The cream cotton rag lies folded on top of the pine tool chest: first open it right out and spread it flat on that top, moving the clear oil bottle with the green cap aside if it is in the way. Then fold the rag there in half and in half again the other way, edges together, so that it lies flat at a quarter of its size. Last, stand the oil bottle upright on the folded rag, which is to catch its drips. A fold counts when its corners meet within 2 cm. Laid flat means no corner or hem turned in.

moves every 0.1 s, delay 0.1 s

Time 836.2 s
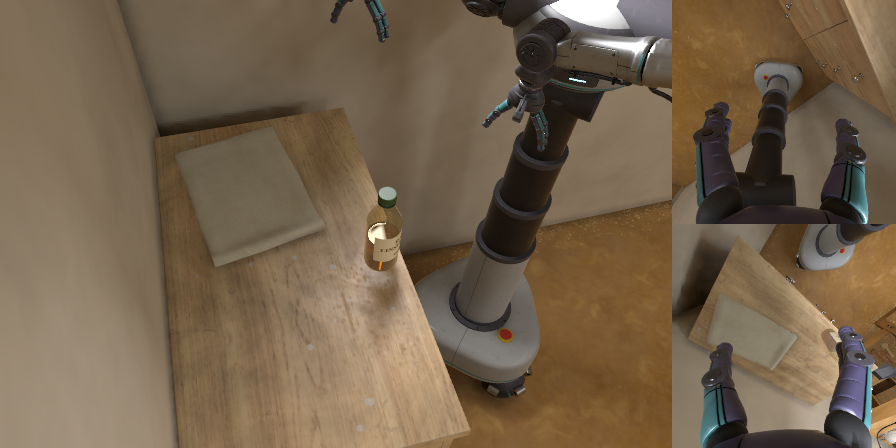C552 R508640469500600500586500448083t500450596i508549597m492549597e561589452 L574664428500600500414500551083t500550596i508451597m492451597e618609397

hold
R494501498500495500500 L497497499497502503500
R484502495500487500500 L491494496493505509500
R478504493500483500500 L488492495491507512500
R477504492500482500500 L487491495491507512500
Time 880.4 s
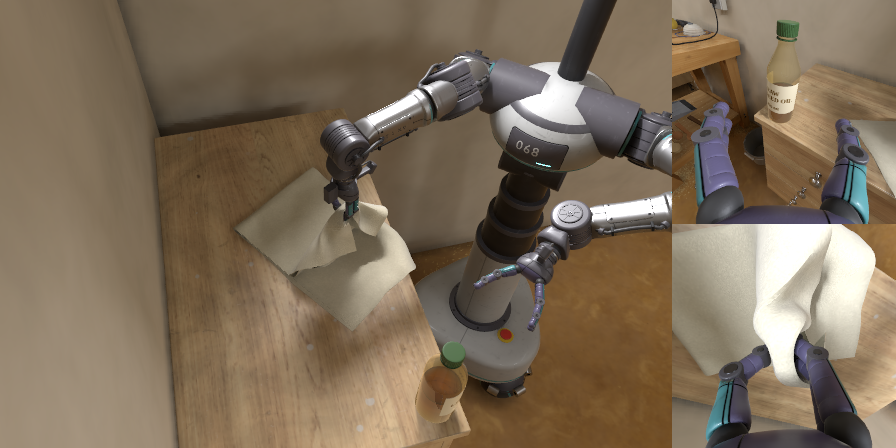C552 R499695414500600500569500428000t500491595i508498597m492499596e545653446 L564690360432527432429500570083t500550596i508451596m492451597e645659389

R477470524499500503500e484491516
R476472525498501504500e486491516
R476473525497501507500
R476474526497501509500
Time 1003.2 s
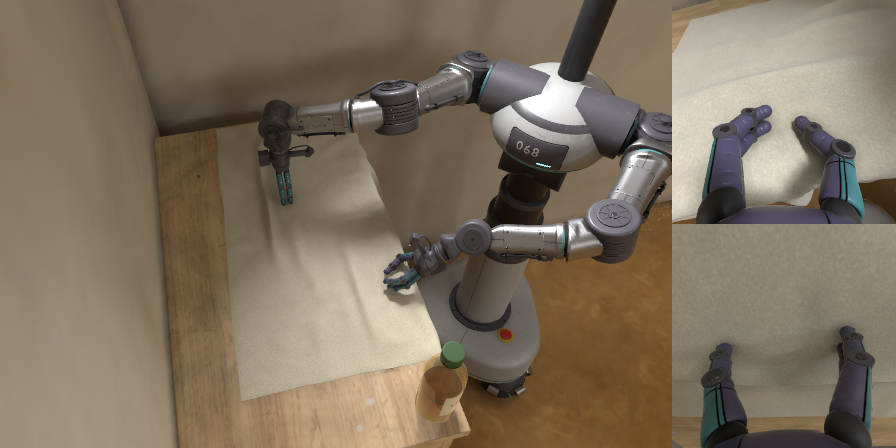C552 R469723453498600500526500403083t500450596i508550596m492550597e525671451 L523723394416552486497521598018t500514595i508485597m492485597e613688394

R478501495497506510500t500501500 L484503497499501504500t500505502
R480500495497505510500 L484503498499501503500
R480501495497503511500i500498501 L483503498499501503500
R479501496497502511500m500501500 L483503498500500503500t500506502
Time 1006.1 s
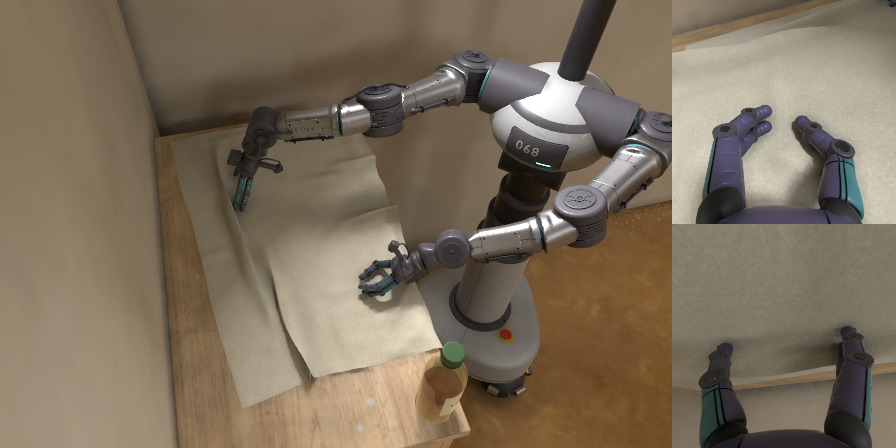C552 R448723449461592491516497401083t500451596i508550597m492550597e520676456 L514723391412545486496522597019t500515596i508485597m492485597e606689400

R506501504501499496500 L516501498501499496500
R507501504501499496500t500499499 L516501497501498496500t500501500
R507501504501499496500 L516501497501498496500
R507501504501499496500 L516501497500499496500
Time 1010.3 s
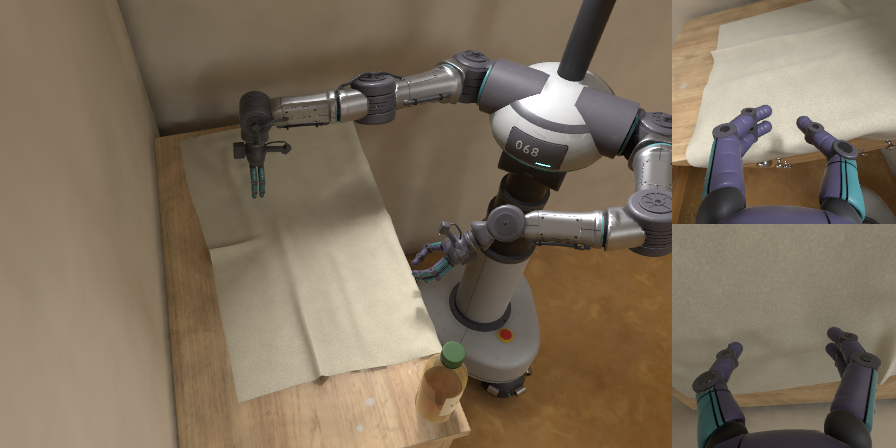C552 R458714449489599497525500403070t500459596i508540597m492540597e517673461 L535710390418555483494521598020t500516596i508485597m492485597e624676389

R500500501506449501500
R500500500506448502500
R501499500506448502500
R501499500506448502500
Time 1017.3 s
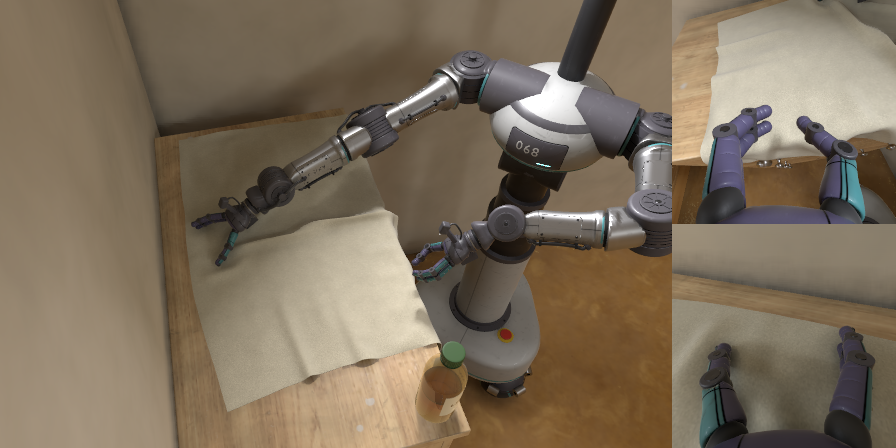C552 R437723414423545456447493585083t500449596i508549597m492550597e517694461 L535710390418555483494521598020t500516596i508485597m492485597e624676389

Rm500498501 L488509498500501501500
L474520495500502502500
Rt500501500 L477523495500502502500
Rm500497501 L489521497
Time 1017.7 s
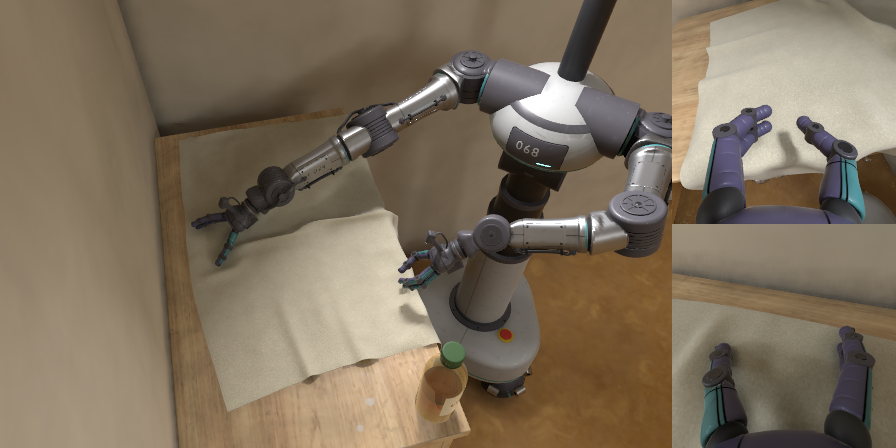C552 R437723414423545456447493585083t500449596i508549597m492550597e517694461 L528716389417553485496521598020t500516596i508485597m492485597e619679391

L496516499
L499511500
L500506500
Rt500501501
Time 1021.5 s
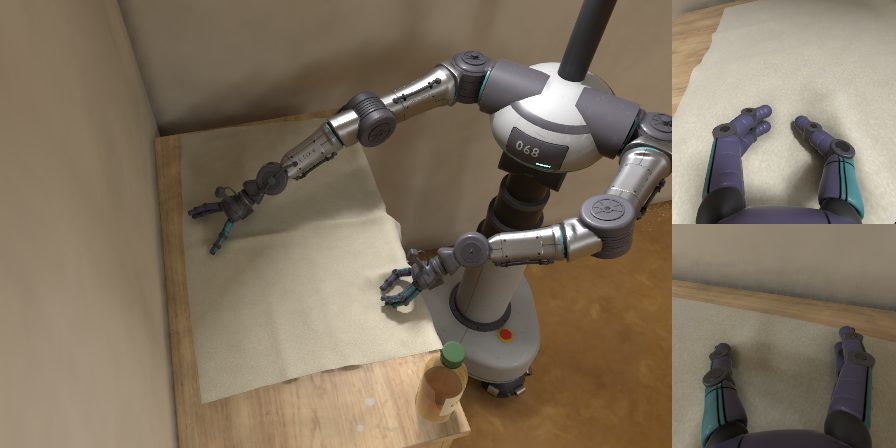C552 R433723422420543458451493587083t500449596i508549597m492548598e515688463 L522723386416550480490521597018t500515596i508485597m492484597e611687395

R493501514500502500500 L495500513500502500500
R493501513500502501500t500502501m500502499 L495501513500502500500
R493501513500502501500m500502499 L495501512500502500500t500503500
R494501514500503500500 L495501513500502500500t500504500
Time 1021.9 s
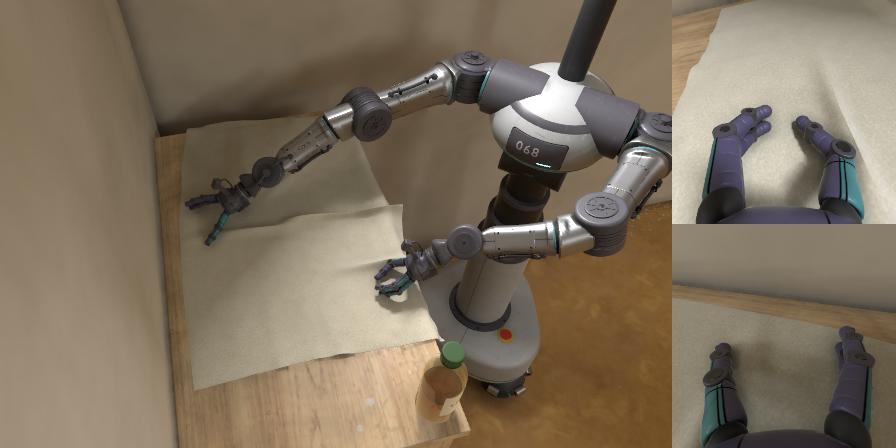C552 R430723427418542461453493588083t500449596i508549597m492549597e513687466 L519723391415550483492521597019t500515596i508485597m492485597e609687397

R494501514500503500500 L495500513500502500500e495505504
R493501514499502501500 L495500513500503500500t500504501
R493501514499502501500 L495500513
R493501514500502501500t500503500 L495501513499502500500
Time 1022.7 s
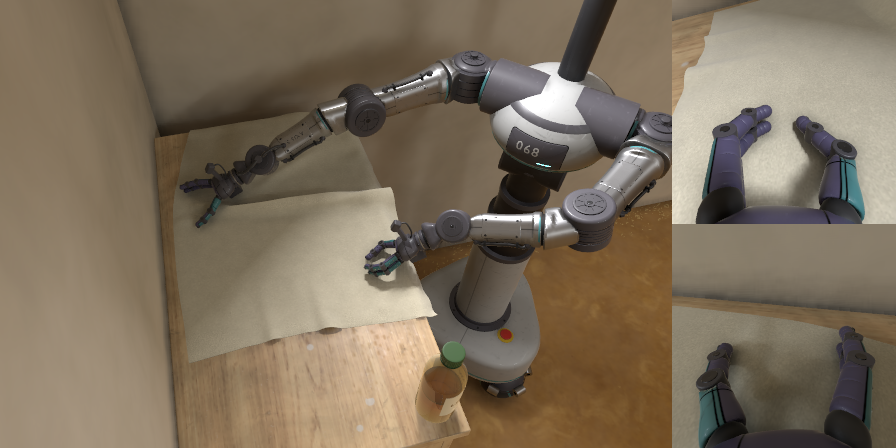C552 R425723439415540465459493591083t500451595i508549597m492549597e511689472 L515723403414550488499521598019t500516596i508485597m492485597e606689400

hold
hold
hold
hold
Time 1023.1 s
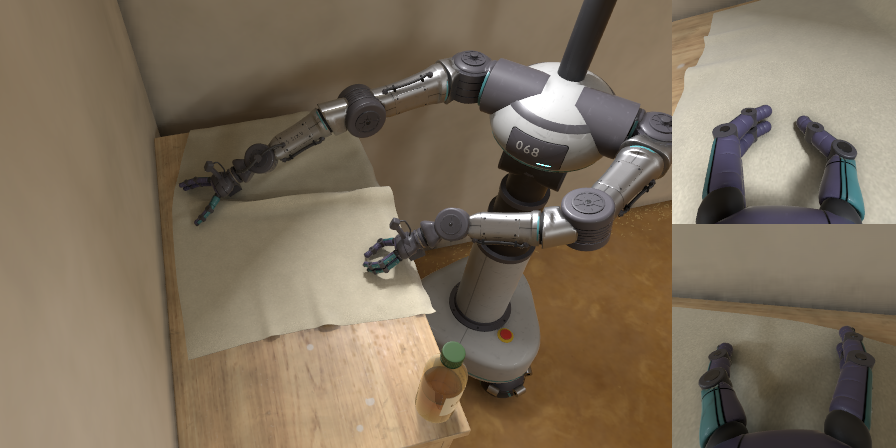C552 R425723439415540466460493591083t500450596i508549597m492549597e511690472 L515723403414550489499521598020t500516596i508485597m492485597e605689401

Rt500501501
hold
Lt500502501
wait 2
R503490504500501500500
R507479507500501499500
R506481516501503497500t500500499
R502492532502508494500t500499499m500499500
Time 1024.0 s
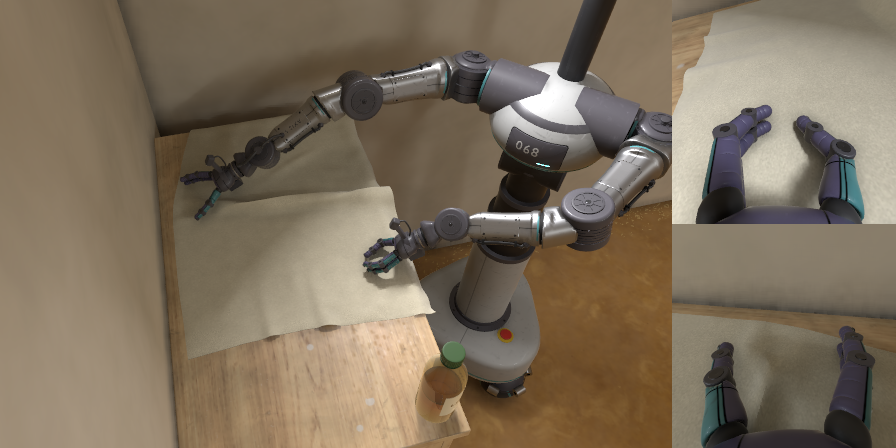C552 R426718441415541466460494592083t500451597i508549597m492550596e510681477 L515723403414550489499521598020t500516596i508485597m492485597e605689401

R499498540502510493500 Lt500502500
R498500543502511492500t500499500
R498501544502511492500
R497500544502511492500
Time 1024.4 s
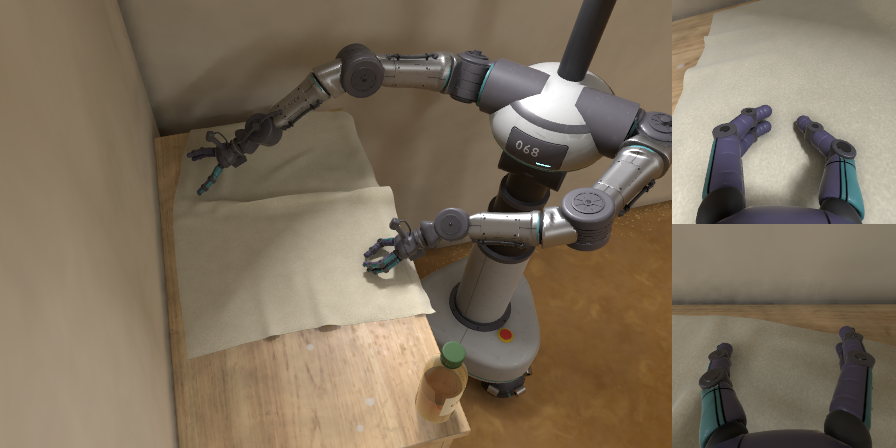C552 R426717457416551479473494596083t500450596i508549597m492549597e510671480 L515723403414550489499521598020t500516596i508485597m492485597e605689401

R497501542502511492500
R498502537502510494500
R499508524501506496500
R500514510501503498500
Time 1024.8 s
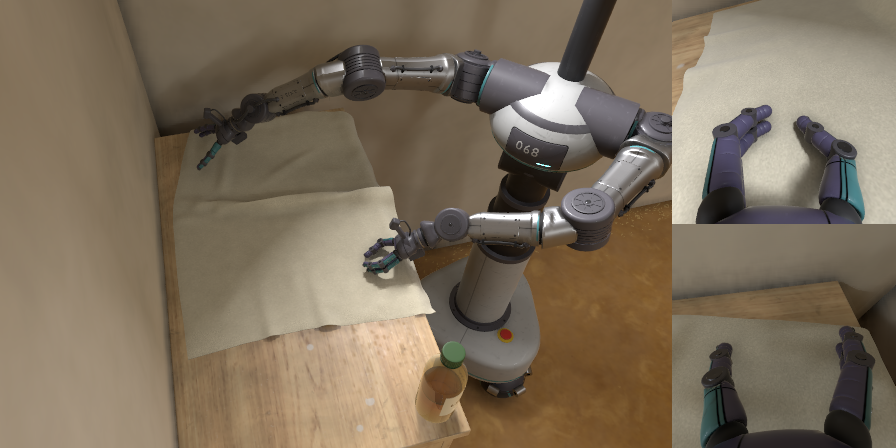C552 R425718475420560494488494599083t500450596i508549597m492549596e511671477 L515723403414550489499521598020t500516596i508485597m492485597e605689401

R500513503
R500509501500500500500
R501505501
R501502500
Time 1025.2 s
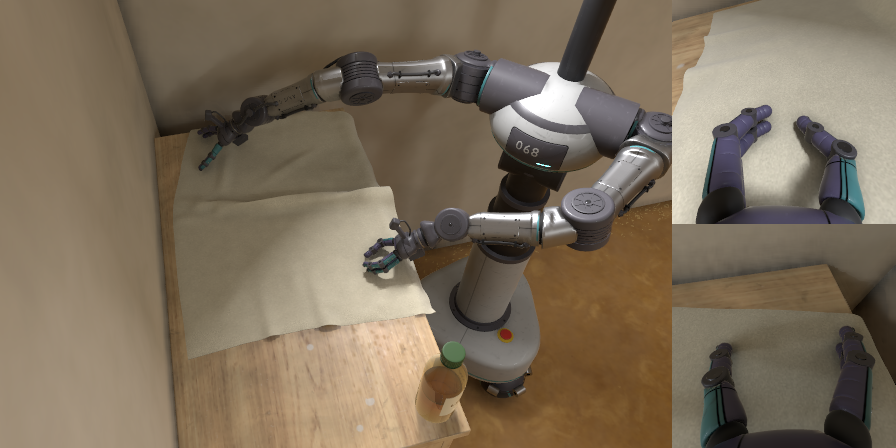C552 R425723478421562496490494599083t500450596i508549597m492549596e510675478 L515723403414550489499521598020t500516596i508485597m492485597e605689401

R500502500m500501500
hold
R500502499t500501500 L500501499
R499502494501499501500 L500501494500499499500
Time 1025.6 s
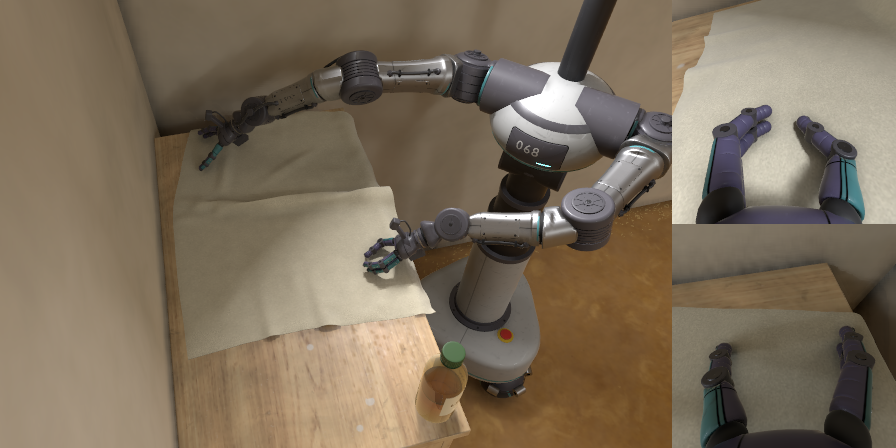C552 R425723478421561496490494599083t500450596i508549597m492549596e510674478 L515723403414550489499521598020t500516596i508485597m492485597e605689401

R498502490501497503500 L501501489500498500500
R497503487500496504500m500499501 L502501487500498500500
R497503486500497504500 L502501486500498500500t500498500
R497502486501497503500t500498500m500498501 L502501485499498500500
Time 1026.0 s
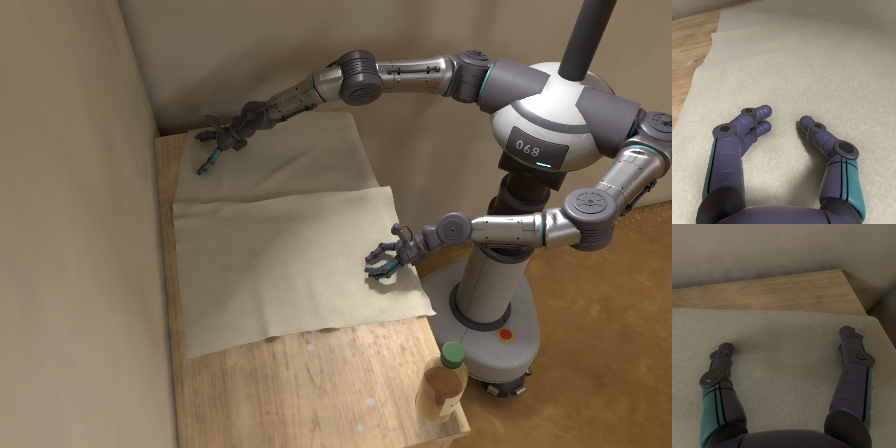C552 R424723474419558492487495599083t500452596i508549597m492551596e510675479 L515723399414550487497520598022t500519596i508485597m492485597e606688400

R497502486501496503500m500497502 L502501485499498500500t500497500
R497503486500496504500m500497501 L502501486499497500500
R497503487500497504500t500498499m500497501 L502501486
R497503487501497503500 L502501486500498500500t500498500
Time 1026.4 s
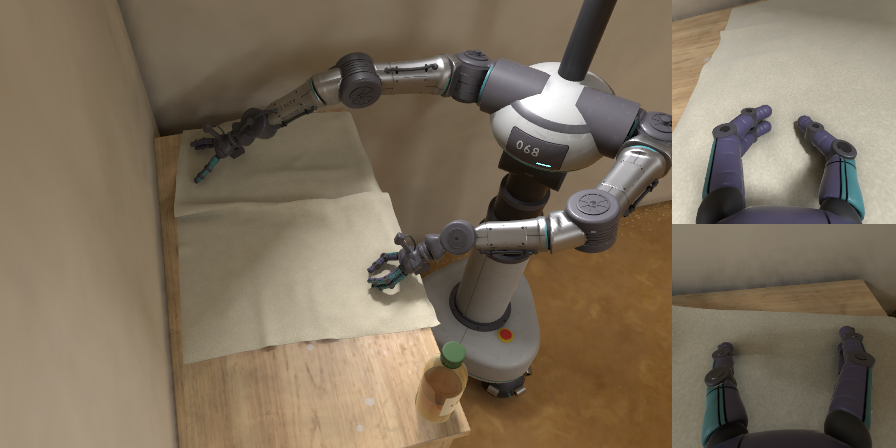C552 R423723468416553488482494598083t500451597i508549597m492550597e509677480 L517723394414549484494521598021t500517596i508485597m492485597e607688399

R497502486501497503500m500497501 L502501485500497500500t500498499
R497503486500496504500 L502501486
R497503486500496504500 L502501486499498500500
R497502487500497503500 L502501486499497500500
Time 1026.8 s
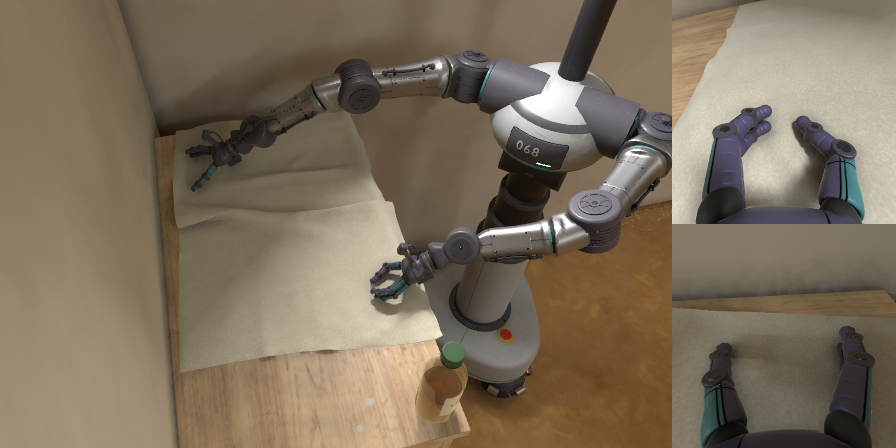C552 R422723463414548483478494597083t500450596i508549597m492550597e509681480 L518723388415549482491521597019t500515596i508485597m492485597e607687399

R497502486500497503500m500497501 L502500487
R496502487500497504500 L502500486500498500500
R497502487500497504500 L501500487500498500500
R499502491
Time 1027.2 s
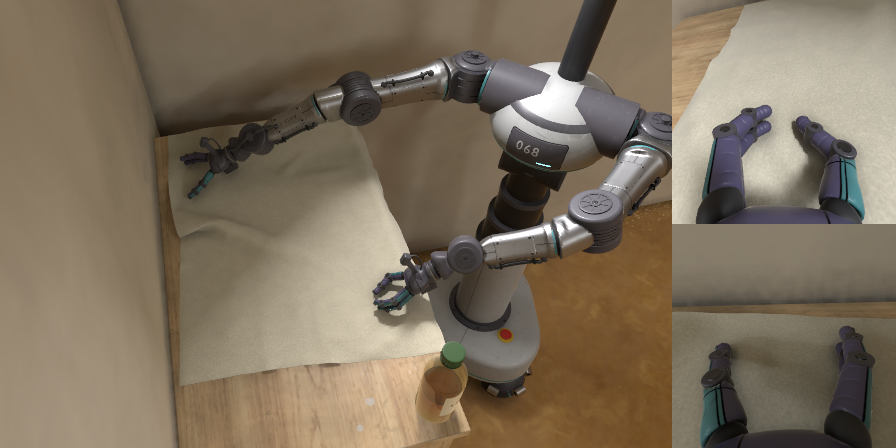C552 R420723457412543479474493596083t500449596i508549597m492549597e509687477 L518723382415548479488521597019t500515596i508485597m492485597e608687398

R500502496 L500500498
hold
Rm500499500 Lt500500501
Rt500501500
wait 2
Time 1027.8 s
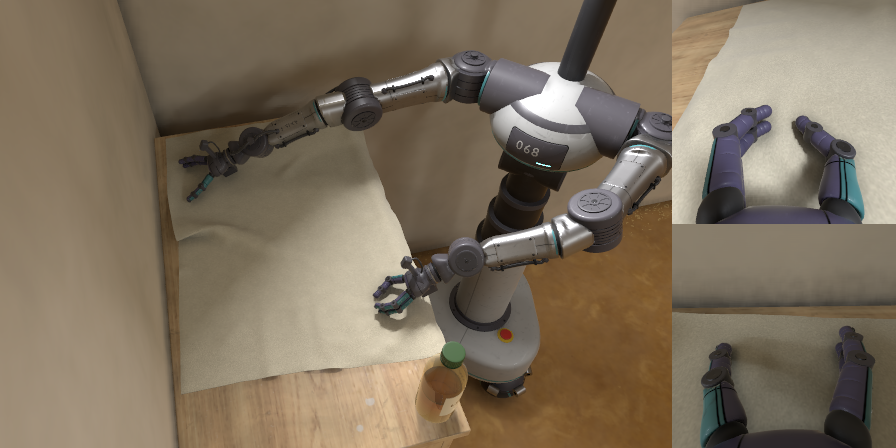C552 R420723455412542478473493596083t500450596i508549597m492549597e510689476 L519723381415549478487521597019t500515596i508485597m492485597e608687398

R499502504
R498502508 Lt500501500
R498502510t500501501
R499502510m500501500e496495510
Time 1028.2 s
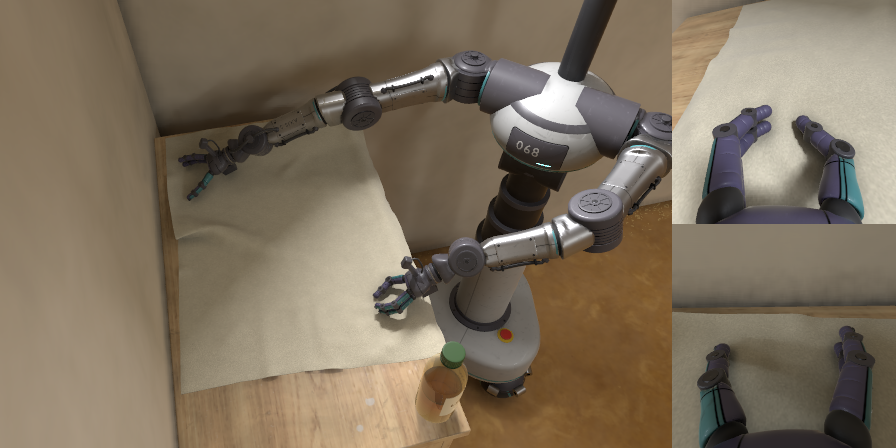C552 R420723457412542478473493596083t500448595i508549597m492547597e510690477 L519723381415549478487521597020t500516596i508485597m492485597e608687398

R499502510t500503502e497497511
R498502509t500504502m500502500e499501509
R499502507t500504502m500503499 Lt500501500
Rt500505502
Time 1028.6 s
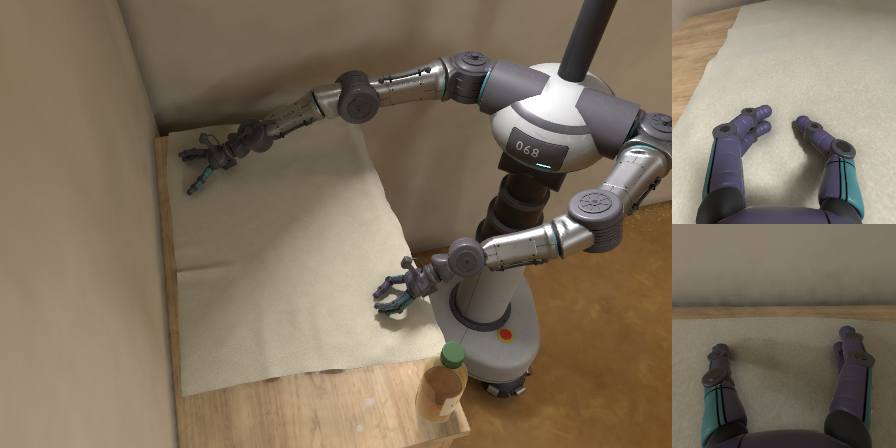C552 R419723461412542478473493596083t500447595i508549597m492547598e509688481 L519723381415548478487522597019t500516596i508485597m492485597e608687398

Rt500505502
Rt500505502m500503499
Rt500505502m500503499
Rt500505502
Rt500505502m500503499 Lt500501500
Rt500505502
Ri500499500m500502499
R503496505t500505500i500496500m500497499 L501494500t500505500i500497500m500496500
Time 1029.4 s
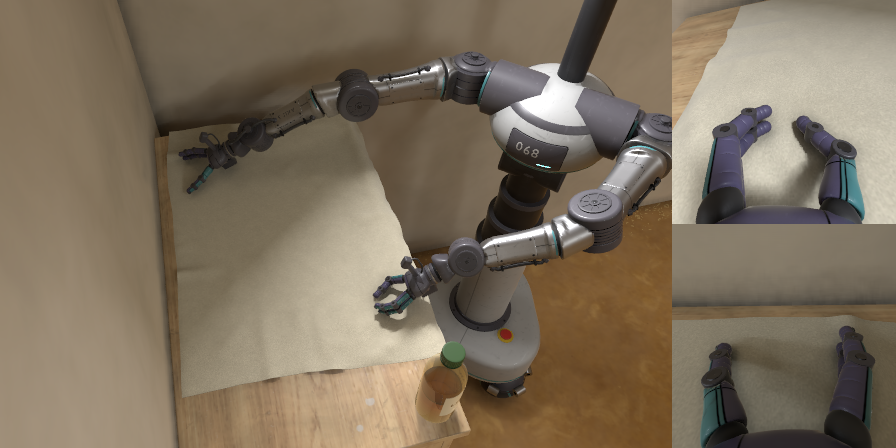C552 R419723461412542478473493596083t500449596i508549597m492549597e509688482 L519723381415549478487521597020t500516596i508485597m492485597e608687398

R510485505t500508500i500493500m500493500e498465524 L504484501t500509500i500493500m500493500
R515476501500500500500t500510500i500491500m500490500 L506477502499501500500t500510500i500491500m500491500
R519476503498502498500t500510500i500490500m500489500 L509478499496503500500t500506500m500493500
R521481507496505496500t500509500i500489500m500489500 L510482497493505499500
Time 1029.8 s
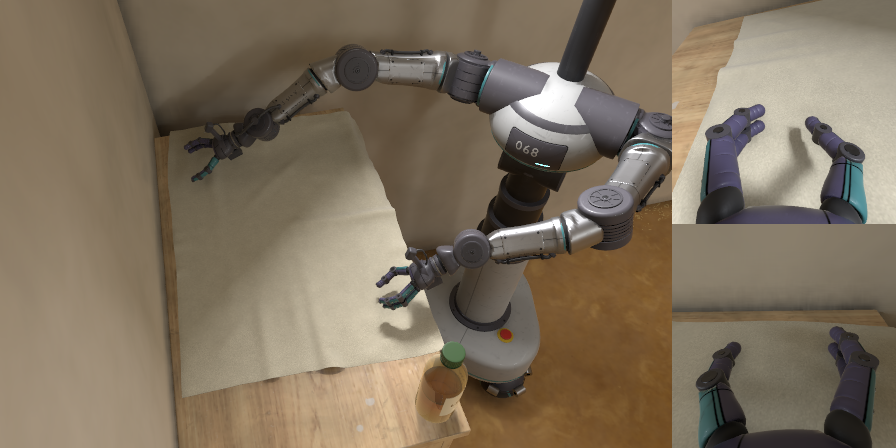C552 R425715463412544479474495597067t500461596i508539597m492539597e509672491 L521715381415548478489524596037t500526596i508477597m492477597e611681396

R521487510495508493500t500507500i500489500m500489500 L511488496490508499500
R520492511493510491500t500505500i500496500m500496500e510470501 L512494494488510499500
R520494512492512490500t500505500i500496500m500496500e510472494 L513498492486511499500
R520496513492512490500t500501500i500497500m500497500e511475494 L513499493486511499500
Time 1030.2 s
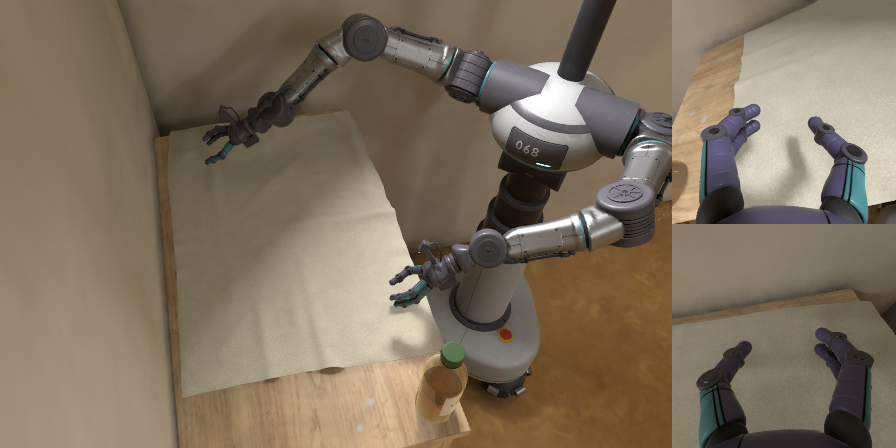C552 R434711468416553487489507599051t500468597i508530597m492530597e513659494 L526711378413546482503541591039t500526596i508475597m492475597e616676393

R520496512492512490500t500512499i500485498m500486498e512477491 L512499493486511498500
R519496512492512490500t500498500i500499500m500499500e514477486 L512499493486511498500
R519496512492512490500t500500499i500502500m500502500 L513499493486512498500
R520497513492512489500t500500499i500503500m500502500 L513499493486512498500
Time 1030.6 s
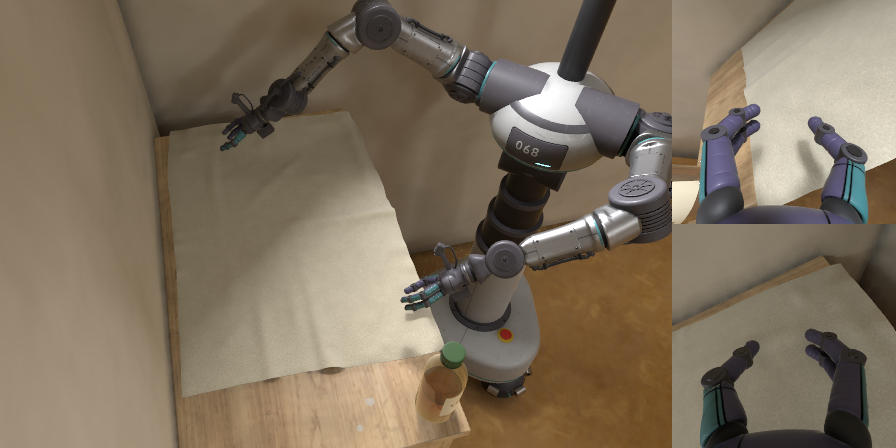C552 R442710473422562494507518598041t500472596i508524597m492524597e517651490 L531711376412545487517557580039t500526596i508475597m492475597e619672392

R520497513492512489500t500501500i500503500m500502500 L512499493486511499500
R519495512492512491500 L512499493487511499500
R519495510492512491500 L513499493487511498500
R519496513491512490500 L513498494486511498500
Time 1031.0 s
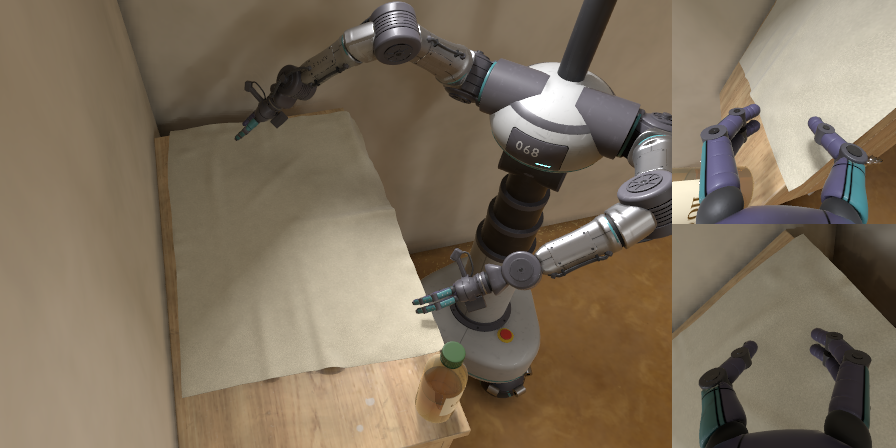C552 R451708478432573499528528592044t500472596i508528597m492527597e525646473 L536711372411545493531572562039t500526596i508475597m492475597e622668392

R519496513492513489500 L512499493486511499500
R520497512492513489500 L512499493486511499500
R519497512492512490500 L512499493486511498500
R519496513492512490500 L512499494486511498500
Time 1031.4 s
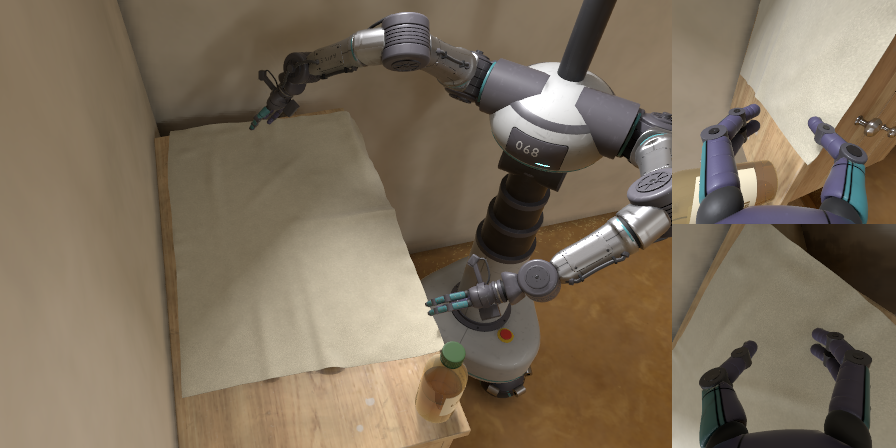C552 R459707484444583500549533580045t500472596i508528597m492527597e529646466 L542710370411546498542582539039t500526596i508475597m492475597e625666391

R519496513492512490500 L512499493486511499500
R519496513492512490500 L513498492486511499500
R519497513491512490500 L512500493487511498500
R519497513491512490500 L512502493488510498500
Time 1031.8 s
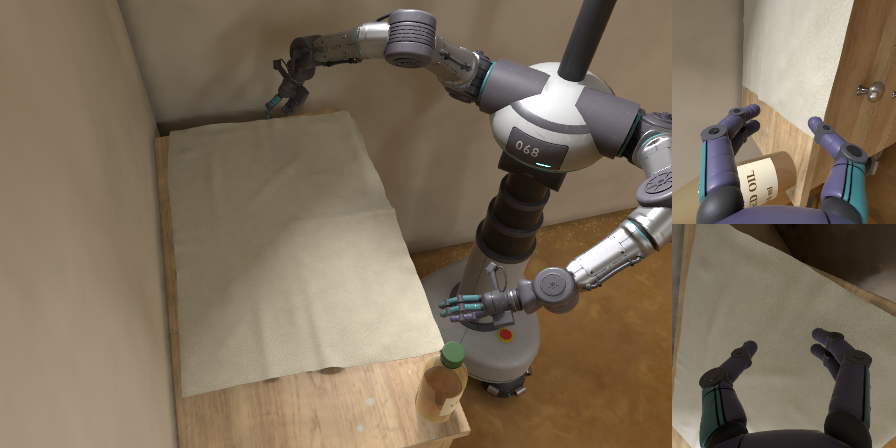C552 R468705489457590499568533565045t500472596i508528597m492527597e531644466 L547710366412548503548587512039t500526596i508475597m492475597e628665390

R519496513492512490500 L511506491491507499500e503503498
R519496513492511490500 L510511490494504500500e502507497
R521499514492508492500 L510516490497502500500
R525502516493504495500 L510519489
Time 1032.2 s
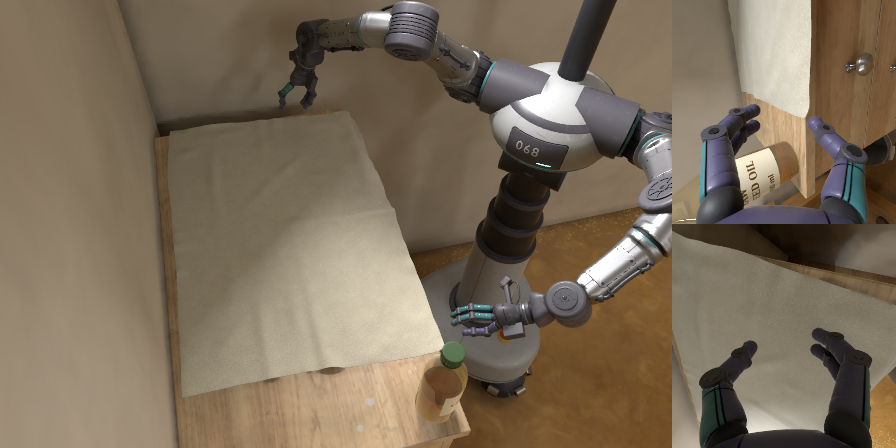C552 R477704495470595492583529548045t500472596i508528597m492527597e531642468 L552714362413550506550587497039t500526596i508475597m492475597e630667389

R532506520494498499500 L506513492
R537511523494492503500 L502505497
R540514524494489505500e509485532
R542515525495487506500e503493528
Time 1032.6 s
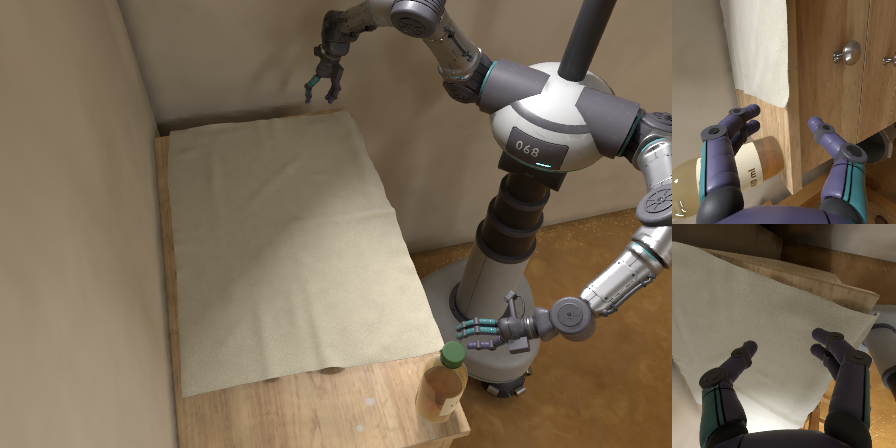C552 R492708504471594481580535549045t500472596i508528597m492527597e535635478 L554718360414550506550587497039t500526596i508475597m492475597e630671388

R542516525496486507500e495499527
R541515524496486507500e489505528
R527510516497490505500e490506519
R510504506
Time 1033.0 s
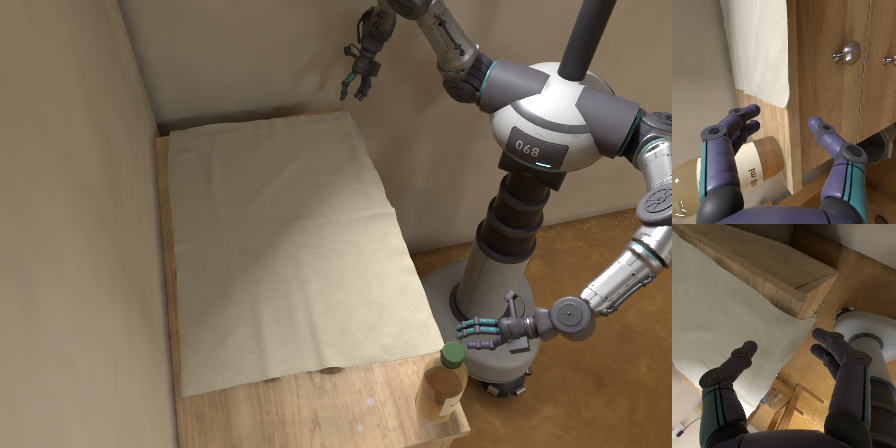C552 R509714514466589469565546560045t500472596i508528597m492527597e534634490 L554718360414550506550587497039t500526596i508475597m492475597e630671388

hold
hold
R499512494497500503500e490508504 L491511505500501500500
R498525488494500505500e480516509 L482522509
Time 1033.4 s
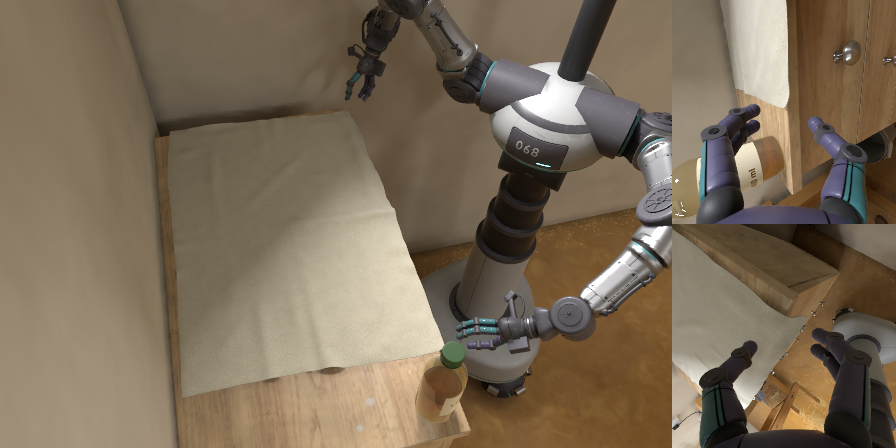C552 R510715514466588467563548561045t500472596i508528597m492527597e532635492 L554719360414550506550587497039t500526596i508475597m492475597e630671388

R497526491494500505500e479520512 L478520504
R496520497496500505500e482519512 L479512498
R497514500498500504500e486515507 L485508497
R498510500e490511502 L490506498
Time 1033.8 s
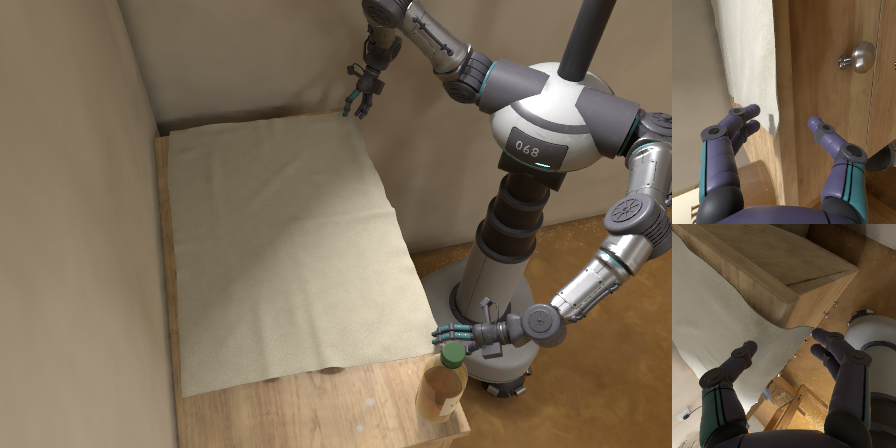C552 R509725511459582461559557557045t500472596i508528597m492527597e524643497 L545727361414550506550587496039t500526596i508475597m492475597e621680390

Re494507498 L495505499
R498501500 L499504499
R495500499e497504494 L502503500
R493500498e496505491 L503501501
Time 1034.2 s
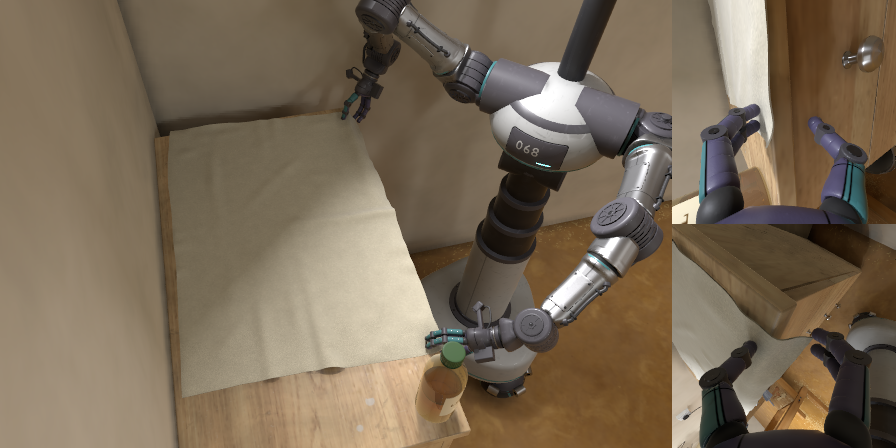C552 R508727511458582460559557557045t500471596i508528597m492527597e521646497 L543729361414550506550587496040t500526596i508475597m492475597e618684391

R492500497 L506500501
R491500498 L508500502
L506500502i500501499
R498500499t500500499
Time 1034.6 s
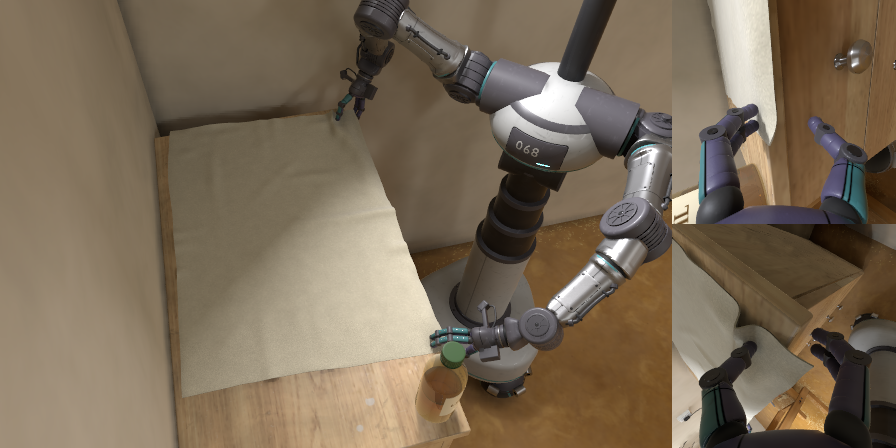C552 R504727510458582460559557557045t500471596i508528597m492527597e520647494 L545729361414550506550587496041t500526596i508474597m492474597e620682390

Lm500501500
R500500500 Li500502500
hold
hold
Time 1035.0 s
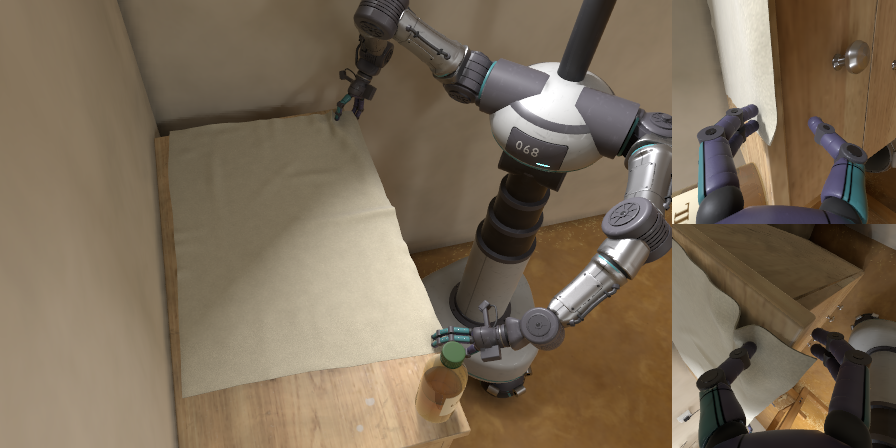C552 R504727510459582461559557557046t500471596i508528597m492527597e520647494 L546729361414550506550587496040t500526596i508474597m492474597e621682390

Rt500500501 Lm500502500
hold
Rt500501501i500499500m500499500 Lt500499500
R500498500t500505500i500496500m500496500 L500498500t500496500i500504500m500504500
R501496500i500495500m500495500 L500496500t500495500i500505500m500505500
R502496500t500505500i500495500m500495500 L500496500t500495500i500505500m500505500
R502496501t500505500i500495500m500495500 L500496500t500495500i500505500m500505500
R502497501t500505500i500495500m500495500 L500496501t500495500i500505500m500505500
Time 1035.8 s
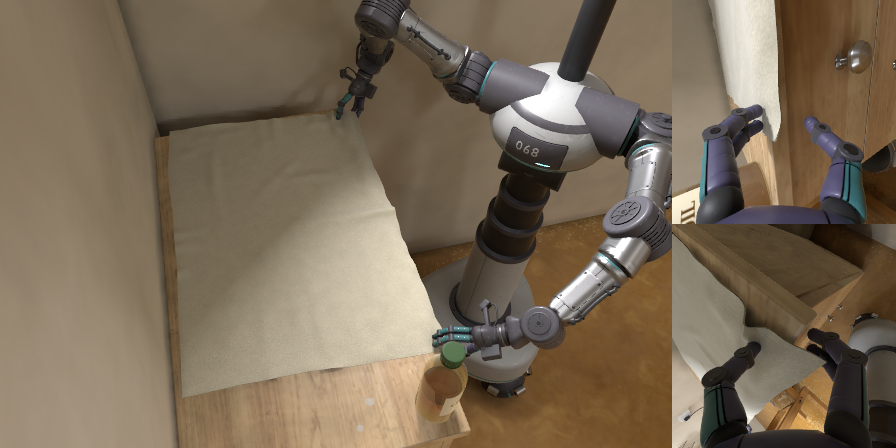C552 R505726510459582461559557557037t500476596i508524597m492523597e521647493 L546728361414550506550587496032t500522596i508478597m492478597e621681390

R503497500t500505500i500495500m500495500 L501496501t500495500i500505500m500505500
R503497500t500505500i500495500m500495500 L501496500t500495500i500505500m500506500
R503497501t500505500i500495500m500495500 L500496500t500495500i500505500m500506500
R503497501t500505500i500495500m500495500 L500496500t500495500i500505500m500506500
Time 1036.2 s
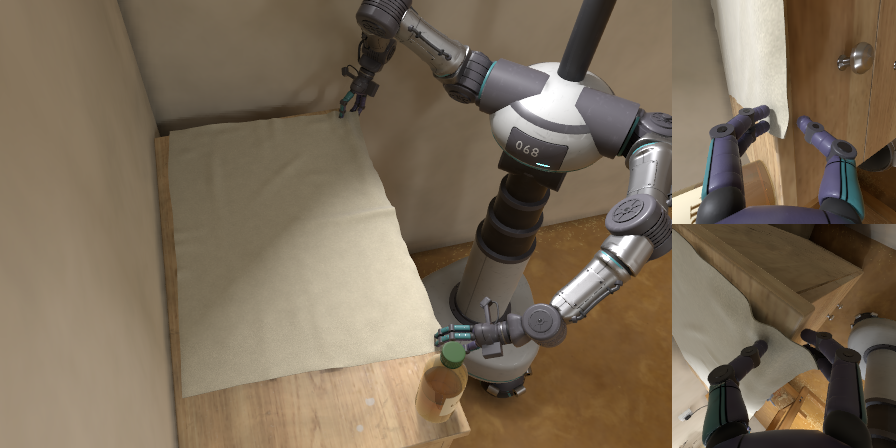C552 R506725510459582461559557557025t500481596i508518597m492518597e521646493 L546726361414550506550587496020t500516596i508484597m492484597e622680390

R503497500t500505500i500495500m500495500 L500496500t500495500i500505500m500506500
R503497500t500505500i500495500m500494500 L500496500t500495500i500505500m500506500
R502498501t500505500i500495500m500494500 L500496500t500495500i500505500m500506500
R502499501t500505500i500495500m500494500 Lt500495500i500505500m500506500
